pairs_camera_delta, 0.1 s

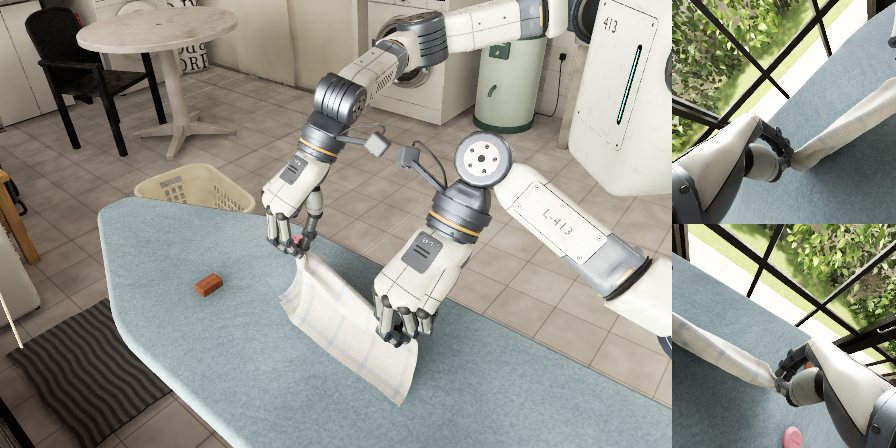R -51 32 767, 9 80 59, -79 42 -45, 0, tips 17 43 122, 23 57 124, 6 56 124, -10 43 56, -22 42 51. L 84 126 619, 9 80 59, 79 -41 44, 0, tips 16 -45 121, 23 -53 124, 6 -55 124, -10 -43 56, -22 -42 51. Camera 1440, -5 -82 -57

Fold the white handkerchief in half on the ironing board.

R: position x=+22 y=+12 z=+26 rotation rx=-1.7 ry=-1.4 rz=+2.1 thumb thumb_x=-1 thumb_y=+6 thumb_z=-2 index index_x=-1 index_y=-3 index_z=-1 middle middle_x=+0 middle_y=-3 middle_z=-1 ring ring_x=+0 ring_y=+0 ring_z=+0 little little_x=+0 little_y=+0 little_z=+0 | L: position x=+22 y=+11 z=+26 rotation rx=-2.1 ry=-1.2 rz=+1.8 grip=+1 thumb thumb_x=+0 thumb_y=-5 thumb_z=-2 index index_x=-1 index_y=+2 index_z=-1 middle middle_x=-1 middle_y=+3 middle_z=-1 ring ring_x=+0 ring_y=+0 ring_z=+0 little little_x=+0 little_y=+0 little_z=+0
